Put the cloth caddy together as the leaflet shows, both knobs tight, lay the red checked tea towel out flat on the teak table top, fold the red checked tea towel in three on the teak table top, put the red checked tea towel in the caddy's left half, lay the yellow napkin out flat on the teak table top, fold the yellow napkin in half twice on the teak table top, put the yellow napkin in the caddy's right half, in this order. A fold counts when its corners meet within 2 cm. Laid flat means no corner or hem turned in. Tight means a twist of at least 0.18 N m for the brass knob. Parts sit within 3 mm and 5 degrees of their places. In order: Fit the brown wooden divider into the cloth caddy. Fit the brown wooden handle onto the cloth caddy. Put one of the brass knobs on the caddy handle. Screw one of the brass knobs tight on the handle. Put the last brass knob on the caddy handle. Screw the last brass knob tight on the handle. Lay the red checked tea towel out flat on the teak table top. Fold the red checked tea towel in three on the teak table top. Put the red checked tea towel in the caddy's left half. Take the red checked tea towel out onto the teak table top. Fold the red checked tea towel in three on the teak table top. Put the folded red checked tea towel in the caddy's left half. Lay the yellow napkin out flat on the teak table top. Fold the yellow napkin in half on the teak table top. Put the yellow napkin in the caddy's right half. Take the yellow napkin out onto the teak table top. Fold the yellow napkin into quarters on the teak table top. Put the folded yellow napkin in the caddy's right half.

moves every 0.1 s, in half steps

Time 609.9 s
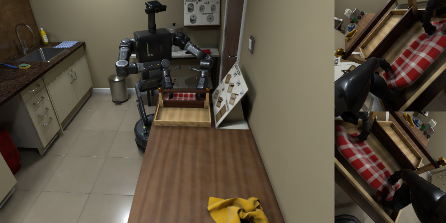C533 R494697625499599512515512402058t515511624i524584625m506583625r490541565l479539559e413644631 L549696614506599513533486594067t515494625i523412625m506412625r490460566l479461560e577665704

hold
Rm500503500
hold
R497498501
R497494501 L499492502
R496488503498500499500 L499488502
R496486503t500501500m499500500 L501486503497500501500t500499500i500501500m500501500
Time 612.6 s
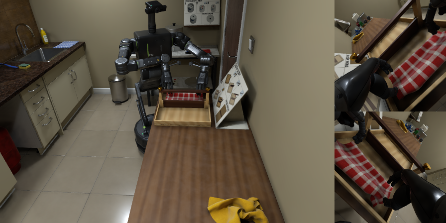C533 R494688623500600505512505401044t515518624i524577625m506577626r490540566l479539559e413640630 L549687612503600507530492595047t515483624i523422625m506421625r490460565l478461559e578663704

R498498490498500499500 L495498493t500496500i500503500m500503500r500500501l501500500
R498498490 L493498492t500498500i500502500m500502500l501500500
R499498488 L493498492t500495500i500502500m500502500
R499498488 L494498490t500501500
R499498488 L496496491
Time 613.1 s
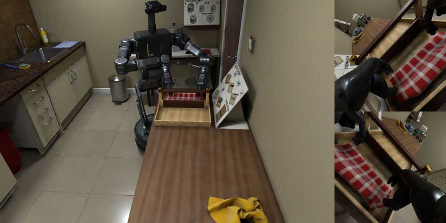C533 R494688620500600505512505401043t515518624i524576625m506576625r490540566l479539559e413640630 L548687610503600507530493595043t515482624i523424625m506423625r490460566l479461559e576663702

R499498488e498492499 L496496491t500499500i500502500m500502500
R499498488t500505500i500497500m500498500r500500499 L496498491t500495500
R498498490t500502500i500498500r499500500 L493498492t500498500
R498498490t500504500i500498500m500498500 L493498492t500496499i500502500m500502500
R501498489t500499500i500501500r500500501 L493498492t500501500i501500500m500501500
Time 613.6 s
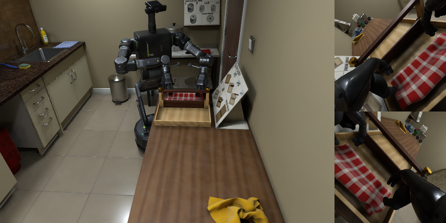C533 R494688616500600505512505401039t515520624i524574625m506574625r490540566l479539559e413639630 L547687607503600507530493595039t515479624i523426625m506425625r490460566l479461560e575662700

R501498489 L495500493499500502500
R501498489t500499500i500499500 L495498493t500501500i500501500m500501500
R499498488i500499500 L495498493i500501500
R499498488 L495498493498500499500
R498500490498500499500 L495498493
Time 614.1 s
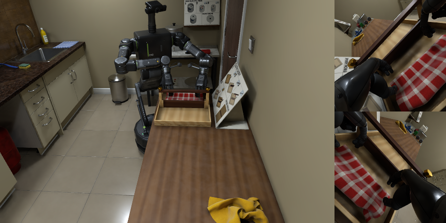C533 R495688613501600505512505401039t515520624i524573625m506573625r490540566l479539559e413639630 L546688605503600506530493595038t515480624i524427625m506427625r490460566l479461560e574662698

R497500492 L497498494
hold
hold
hold
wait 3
R499502502 L497502501
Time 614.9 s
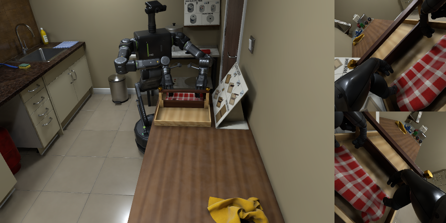C533 R495688612501600504512504401039t515520624i524573625m506573625r490540566l479539559e412639630 L545688604503600506530494595038t515479624i524427625m506427625r490460566l479461560e573662697

R499506502 L497506501
R499510502 L497510501
R500510500 L497510501
R500510500 L497510501
R499510502 L499510502
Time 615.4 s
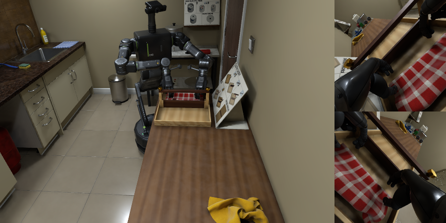C533 R495691612501600504512504401039t515520624i524573625m506573625r490540566l479539559e413640630 L545691604503600506530493595038t515479624i524427625m506427625r490460566l479461560e573663698

R497512501 L499510502
R497512501 L499510502
R498512499 L498510499
R497510501 L498510499
R499510502 L498510499500502500500
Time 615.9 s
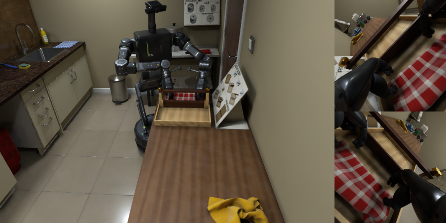C533 R495694612501600504512504401039t515520624i524573625m506573625r490540566l479539559e413642630 L545694603503600506530493595038t515479624i524427625m506427625r490460566l479461560e572664698

R499510502 L499510502
R499510502499502502500 L497510501
R497510501 L497510501
R497512501 L498508499
R497510501 L499508502
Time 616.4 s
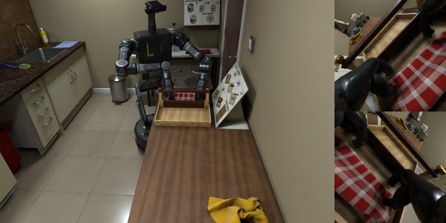C533 R495697612500600504511504401039t515520624i524573625m506573625r490540566l479539559e413644631 L545697603503600506531493595038t515479624i524427625m506427625r490460566l479461560e572666698

R497508501 L499508502
hold
hold
Rt500501500
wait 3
R499500502 L499500502t500501500
Lt500501501
R499502502 L499502502
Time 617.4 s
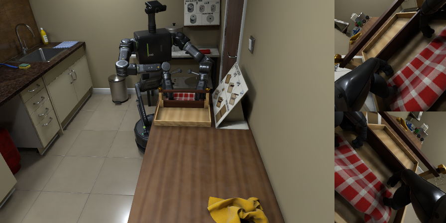C533 R495698612500600504511504401039t515520624i524573625m506573625r490540566l479539559e413645631 L546698603503600506531494595038t515479625i524427625m506427625r490460566l479461560e572666699

Rt500501500 L499502502
hold
L499504502
hold
L499502502
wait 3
Rt500502500
hold
R497502501500500500500 L499502502503500499500
R497502501503500499500 Lt499501499
Rt500502500i500499500 Lt500499499
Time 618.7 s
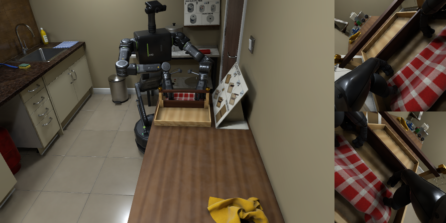C533 R495699612500600505511505401038t515520624i524573625m506573625r490540566l479539559e413645631 L545698603503600507531492595038t515479625i524427625m506427625r490460566l479461560e571666698

R499500502t500506499i500497499m500497499r500500499l500500499 L498500504t500494499i499502500m500502500r500500499l500500499
R498500504t500504500i500496500m500496500r500500499l501500500 L499500506501500498500t501489498i499504499m500504499r500500497l500500497
R497500505500500500500t500505499i500498500m500498500 L501500507t501484497i499507499m500506498
R497500505t501500500i500501500r500500501l500500501 L501500507t501489498r500500497l501500497
R497500505t501500500i500500501 L501500507t501490498i500506499m500505499r500500497l501500498
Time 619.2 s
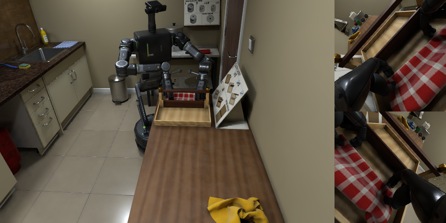C533 R495699612500600506511506401032t515524624i524570625m506571625r490540566l479539559e413645631 L546698604504600508531491595019t516466622i523432624m506432623r490460563l479461557e572666698

R499498506500500500500t500505500i500497500m500497500r500500499l500500499 L499500506502500501500t500496500i500504500m500503500r500500497l501500498
R498500508t500502500i500497500r500500499l500499500 L500498504t500493498i500506499m500505499r500500497l500500498
R498500508t500503500i500493499m500495500r500500499 L500498504t500494498i500505499r500500497l500500498
R497500505t500503500i500495500m500495500r500500501l500500501 L501500507t500494498i500506499m500505499l500500498
R497500505t500504499i500497499m500498499r500501500l500501499 L501500507501500498500r500499498l500499498
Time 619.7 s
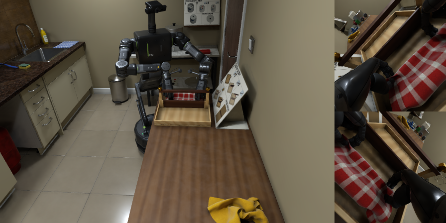C533 R495699614500600506511506401022t515528624i524565625m506566625r490540566l479539560e413645631 L546699605503600509531491595004t516457620i523439623m506438622r491460559l479460553e572666699

R499500506502500501500t501511498i499495499m500495498r500500497l501501498 L501500507t500497500m500503500
R499500506t501516496i499493498m500493497l501500497 Li499503500m500502500r499499499l500499499
R499500506r500500497l501500497 L501500507t500497500i499504500m500503500r499499499l500499499
Rt501509497i499494499m500495499r500500497 Lt500496499
R498498508t501505499m500496500r500500497l500500498 L503502508i500505499m500504500r500499499l500499499
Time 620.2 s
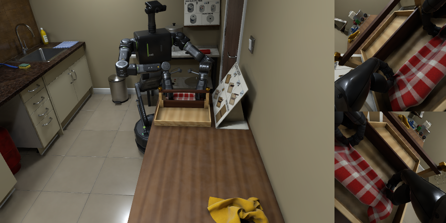C533 R495699615500600507511507401002t516543621i523560624m506559623r490540562l479539556e413645631 L546698606504600509531491595000t516456620i523440624m506441623r490459557l478459551e573666700

R498500508i499495499r500500497l500500498 L503502508503500499500t500495498i500506498m500504499r500498499
R498500508t500505498i500495498m500496499r500500497l500500498 L503502508
R497500505t500506498i500494498m500496499l500501498 L503502508t501494498m500504498
R496500507502500501500r500501498l500501498 L503502508
R497500505i499494499l500501498
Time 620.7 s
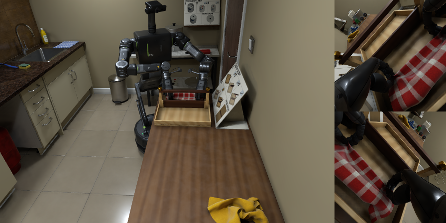C533 R494699616500600507511507401000t516543621i524558624m506558624r490540558l479540553e413646631 L547698607504599509531490595000t516455621i524441624m506442623r490457556l478458551e573666701

Rt500506498m499495499r500501498 Lm500505499
R498502504t500507498m499495498r499501499l500501499
Ri499493498m500495498r499501499 Li499506499
Rm500495498r499501499 Lt500493498m499505498
Rt501508497m500494498r500502499 L500502504
Ri499492498 Li499507498m499505498
Lt501492497m500506498
hold
Rt500509496m500494497
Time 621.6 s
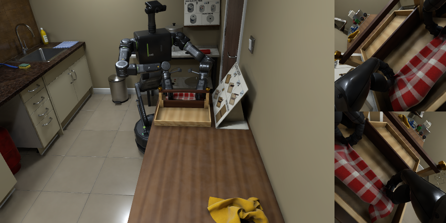C533 R494699616500600507511507401000t517543622i524557625m506556624r490543556l478541551e413646631 L547698607504599509531490595000t516456622i524442625m506443625r490457556l478458551e573666701

R500500504 L501500503t500491497
R499498502500498500500 L501498503
R500494500498498499500t500509497 L500494500498500499500i498508498
R499490497496500498500i498493497 L498490499497500501500m499507497
R499488493494500499500 L497486496495500502500t500490496
R497488489492500498500t500509497m499494498 L498486495i499508497
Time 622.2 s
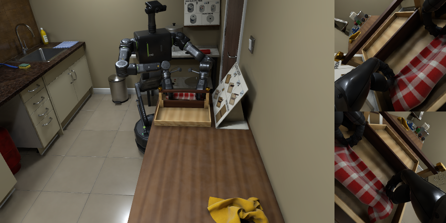C533 R495697615500600505512505401000t517544622i523556625m506556624r490543556l478542551e413645631 L547697607503600507531492595000t516456622i523442625m506443625r490457556l478458551e573666701

R495492488492500498500 L497490492495500502500m500507497
R495496488492500498500 L497494492492500503500t501490496
R496498487491500500500i499492497 L497496492492500503500
R498498486491500500500t500509496m500494497 L498496490490500502500
R498496486492500498500 L498496487489500503500
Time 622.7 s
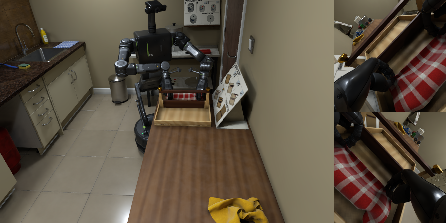C533 R494697611501600498512497401000t517544622i524556625m506556624r490543556l478541551e412645631 L547696604502600501531499595000t516456622i524443625m506443625r490457556l478458551e573667701

R497496485492500498500 L498498487491500504500
R497498485492500498500 L498498490491500504500
R497498485491500500500 L498498490492500503500
R497498489494500499500 L497498492493500501500
R497498492494500499500 L497498494495500502500
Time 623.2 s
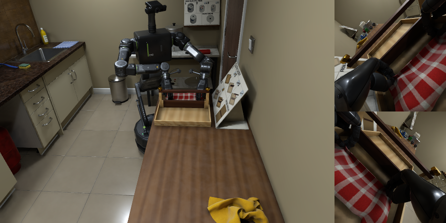C533 R494696607502600492512491401000t517544622i524556625m506555624r490543556l478541551e411645631 L546696601499600494531506595000t516456622i524443625m506443625r490457556l478458551e573668702

L497498496
R498498499
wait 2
R498494504 L500494504
R496488507 L500488509
R499482511 L500482513
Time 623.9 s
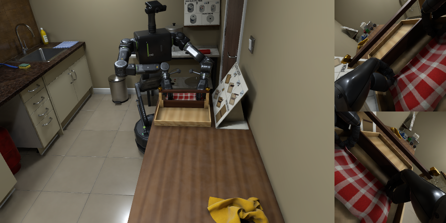C533 R494696607502600490512490401000t517544622i524556625m506555624r490543556l478541551e411645631 L546695601498600493531507595000t516456622i524443625m506443625r490457556l478458551e573668702

R499478515 L499478515
R500476518 L500476518
R499474520e504484497 L499474520
R501474521 L498474521
R501472521 L501472521
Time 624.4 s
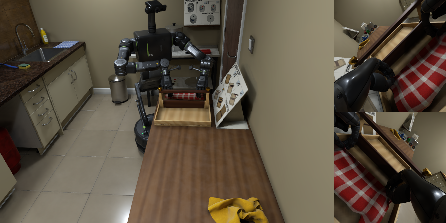C533 R494690611502599490512490401000t517544622i524556625m506555624r490543556l478542551e412642630 L546690605498600493531507595000t516456622i524443625m506443625r490457556l478458551e576667705

R501474521 L502472522
R501474521 L502472522
R501474521 L500474522
R501472521 L500474522500500500500
R500472522 L500474522
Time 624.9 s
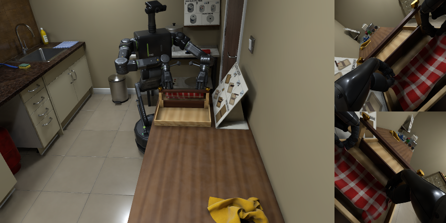C533 R495684616502599490512490401000t517544622i524556625m506555624r490543556l478541551e413639630 L547683610498600493531507595000t516456622i524443625m506443625r490457556l478458551e579665708

R500474522 L501474523
R500474522 L501474523
R500476522 L500476522
R500476522 L500476522
R500476525e513484498 L500476522
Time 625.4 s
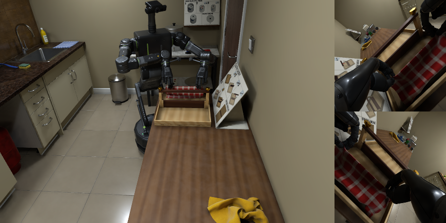C533 R495678621502599490512490401000t517544622i524556625m506555624r490543556l478542551e415637630 L548678616498600493531507595000t516456622i524443625m506443625r490457556l478458551e581664711

R501476523 L500474522
R501476523e512472499 L500474522
R502476522e512466499 L501474523
R500480522 L501478521
R500486518e509476500 L501486516500500500500
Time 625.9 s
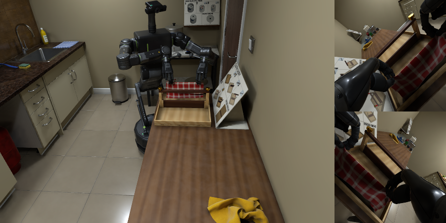C533 R496673627502599490512490401000t517544622i524556625m506555624r490543556l478541551e418631629 L548672621498600493531507595000t516456622i524443625m506443625r490457556l478458551e584662713

R498488512e506474501 L501486512
hold
L498496504
hold
hold
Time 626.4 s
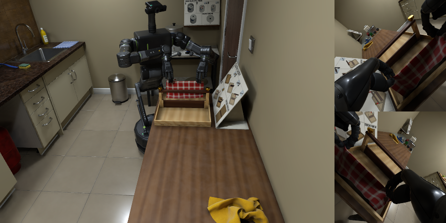C533 R496672628502600490512490401000t517544622i524556625m506555624r490543556l478541551e419628629 L549671622498600493531507595000t516456622i524443625m506443625r490457556l478458551e585661714

R497498501500502500500
hold
hold
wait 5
R498496504e500490500
R497494505e500480500 L498496504
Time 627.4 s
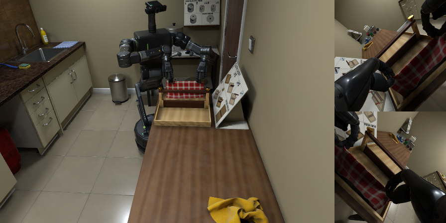C533 R496672628502600490511490401000t517544622i524556625m506555624r490543556l478541551e419627630 L549671622498600493531507595000t516456622i524443625m506443625r490457556l478458551e585661714

R498494508 L496494507
R498494508e502478501 L497492510
R498492508e504474502 L497492510
R498492508e504474502 L498492508
R498494508e504478502 L497494505
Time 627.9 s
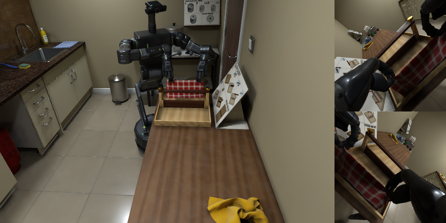C533 R496671630502599490511490401000t517544622i524556625m506555624r490543556l478542551e420621630 L548670624498600493531507595000t516456622i524443625m506443625r490457556l478458551e585661715

L498494504
Re501488503 L498496504
R499498502
hold
hold
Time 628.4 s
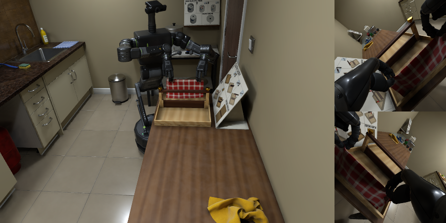C533 R496670630502600490511490401000t517544622i524556625m506555624r490543556l478541551e420619630 L548670625498600493531507595000t516456622i524443625m506443625r490457556l478458551e585661716

hold
hold
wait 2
R496500498 L496500498
R496502495 L497502496
R496506491 L497506492
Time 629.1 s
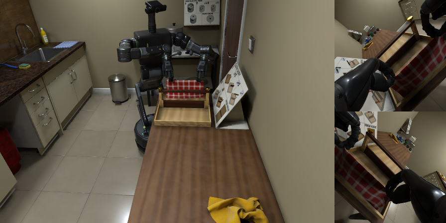C533 R496671629502600490511490401000t517544622i524556625m506555624r490543556l478541551e420619630 L548670624498600493531507595000t516456622i524443625m506443625r490457556l478458551e585661715

R496508487 L498508487
R495510484 L497510485
R495512484 L497510485498498499500
R494512486 L497510485
R494512486 L497512485
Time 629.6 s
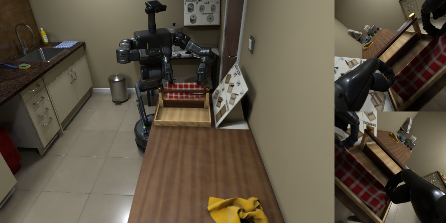C533 R496674625502600490511490401000t517544622i524556625m506555624r490543556l478542551e418621630 L548673620498600492530508595000t516456622i524443625m506443625r490457556l478458551e584662713

R496510487 L496512487
R496512487 L496514487
R496512487 L496514487
R496514487 L497514485
R496514487 L497512485
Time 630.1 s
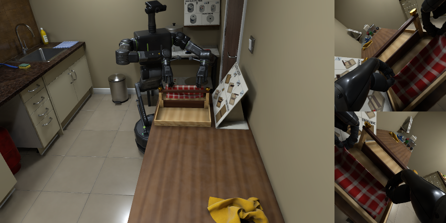C533 R495678622502600490511490401000t517544622i524556625m506555624r490543556l478541551e417623630 L548677616499600492530508595000t516456622i524443625m506443625r490457556l478458551e582664711

R496514487 L496514487
R496514487 L496514487
R495514488 L498514487
R495514488 L498512486
R496512487e496502500 L497512485
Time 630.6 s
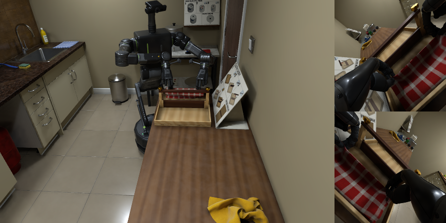C533 R495682618502600490511490401000t517544622i524556625m506555624r490543556l478541551e415626629 L548681612498600492530508595000t516456622i524443625m506443625r490457556l478458551e580665709

R496512487 L496512487
R496512487 L496514487
R496514487 L498516487
R496514487 L496516487
R496516487 L498514487
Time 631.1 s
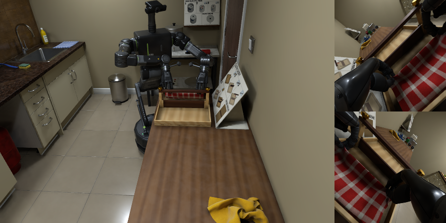C533 R495686614502600490511490401000t517544622i524556625m506555624r490543556l478541551e414627629 L547686608498600492530508595000t516456622i524443625m506443625r490457556l478458551e578666707

R495516488 L497514489
R495516488 L497514489
R495514488 L497514489
R497514489 L498516487
R497516489 L497516489
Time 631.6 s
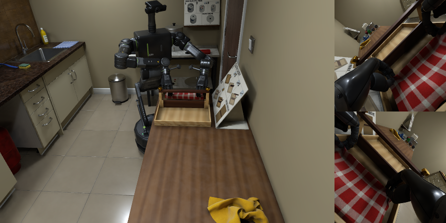C533 R494690611502600490511490401000t517544622i524556625m506555624r490543556l478541551e413630629 L547690605499600492530508595000t516456622i524443625m506443625r490457556l478458551e576668705

R497516489 L497516489
R495516488 L498514490
R497516489 L498514490
R497514492 L499512493
R498510495e501500498 L498510495
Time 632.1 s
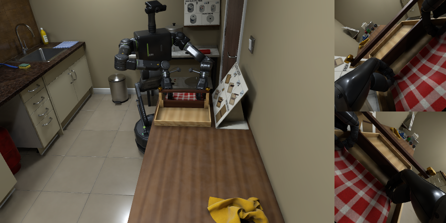C533 R494694608502600490511490401000t517544622i524556625m506555624r490543556l478541551e413632629 L546694603498600492530508595000t516456622i524443625m506443625r490457556l478458551e574669704

R497506496 L497506496
hold
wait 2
R497498501
L500498500
hold
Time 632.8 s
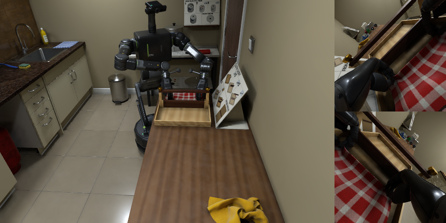C533 R494695608502600490511490401000t517544622i524556625m506555624r490543556l478541551e413632629 L546695602499600492530508595000t516456622i524443625m506443625r490457556l478458551e573670703

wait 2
R499498497498500499500 L498496499
R498500495496500500500 L497496496497500501500
R497500492494498499500 L497498494495502502500
R497500492494498499500 L497500494495502502500
R497500492494500499500 L497498494495500502500
